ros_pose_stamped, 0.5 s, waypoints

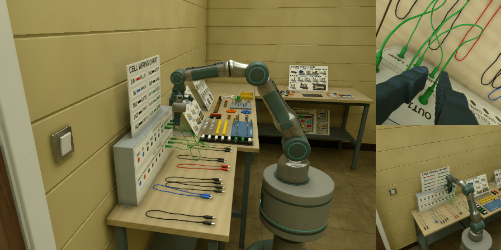R 635 55 224, 8 -3 -100, -42 91 -6, 18. Base. Camera 125 1365 716, 30 -89 -34, -95 -32 0
pose: {position: {x: 0.6349, y: 0.0549, z: 0.2240}, orientation: {x: -0.214, y: 0.976, z: -0.025, w: 0.033}}
gripper: {position: 0.0177}
base: {forward: 0.0000, left: 0.0000, turn_left: 0.000}

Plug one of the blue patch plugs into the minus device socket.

pose: {position: {x: 0.5839, y: 0.1380, z: 0.2088}, orientation: {x: -0.530, y: 0.848, z: -0.003, w: 0.024}}
gripper: {position: 0.0187}
base: {forward: -0.0001, left: 0.0000, turn_left: 0.000}
